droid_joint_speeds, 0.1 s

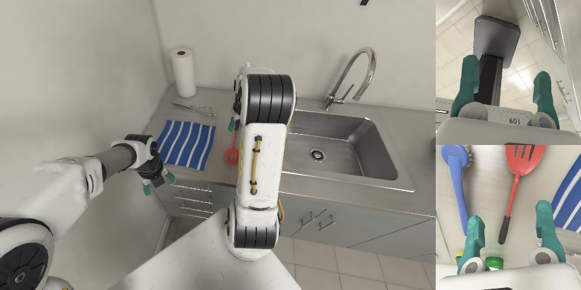R joints 37 24 0 102 0 55 -18, 394 -427 1038, 0 0 -100, 32 95 0, 67. L joints -38 12 2 117 0 51 39, 338 -47 1043, 0 0 -100, 0 -100 0, 72. Torso joints 703. Camera 4 -45 1598, 51 -35 -79, -57 -82 0

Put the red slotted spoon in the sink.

[0.03, 0.27, 0.05, -0.35, -0.03, 0.07, 0.44, 0.18, 0.00, -0.01, 0.00, 0.01, 0.00, 0.00, 0.00, 0.00, -0.001]
